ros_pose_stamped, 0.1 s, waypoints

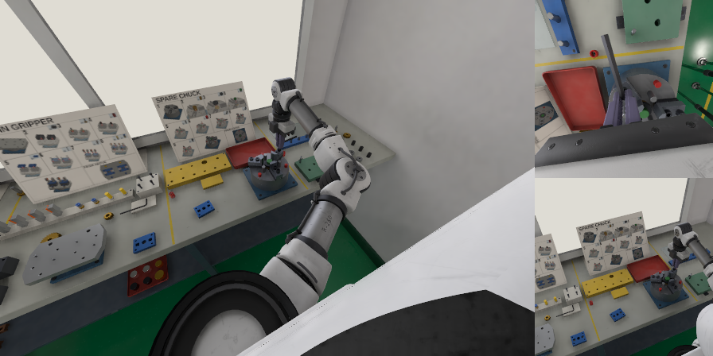R 762 -344 994, 0 0 -100, -99 -11 0, 7. Base. Head -26 49. Camera 240 -34 1465, 60 -29 -75, -44 -90 0
pose: {position: {x: 0.7616, y: -0.3444, z: 0.9941}, orientation: {x: 0.746, y: -0.666, z: -0.002, w: 0.000}}
gripper: {position: 0.0073}
base: {forward: 0.0000, left: 0.0000, turn_left: 0.000}
head: {pan: -0.450, tilt: 0.849}

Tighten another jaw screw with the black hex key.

pose: {position: {x: 0.7622, y: -0.3450, z: 0.9938}, orientation: {x: 0.584, y: -0.812, z: -0.002, w: -0.001}}
gripper: {position: 0.0003}
base: {forward: 0.0002, left: -0.0001, turn_left: 0.000}
head: {pan: -0.446, tilt: 0.849}
